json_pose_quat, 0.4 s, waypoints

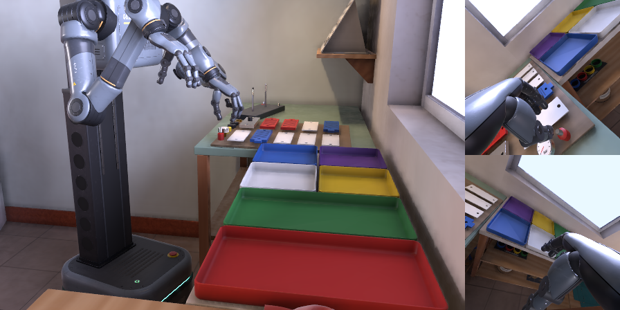R 453 -247 1042, 0 0 -100, 100 0 0, 96, tips 17 -13 122, 29 106 123, 6 107 125, -18 107 121. L 450 37 891, 0 0 -100, -99 -16 0, 31, tips 17 -23 123, 26 -71 125, 6 -71 125, -13 -40 67. Base. Camera 1190 -1303 1198, -45 85 -28, 88 47 0
{"right": {"position": [0.453, -0.247, 1.042], "rotation": [0.000, -0.707, -0.707, 0.000], "gripper": 0.096, "thumb": [0.017, -0.013, 0.122], "index": [0.029, 0.106, 0.123], "middle": [0.006, 0.107, 0.125], "ring": [-0.018, 0.107, 0.121]}, "left": {"position": [0.450, 0.037, 0.891], "rotation": [0.001, 0.762, -0.648, 0.001], "gripper": 0.031, "thumb": [0.017, -0.023, 0.123], "index": [0.026, -0.071, 0.125], "middle": [0.006, -0.071, 0.125], "ring": [-0.013, -0.040, 0.067]}, "base": [0.000, 0.000, 0.000]}

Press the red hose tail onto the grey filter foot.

{"right": {"position": [0.453, -0.247, 1.043]}, "left": {"position": [0.434, 0.028, 0.879], "rotation": [0.000, 0.806, -0.592, 0.004], "thumb": [0.016, -0.023, 0.123], "index": [0.026, -0.070, 0.124]}}
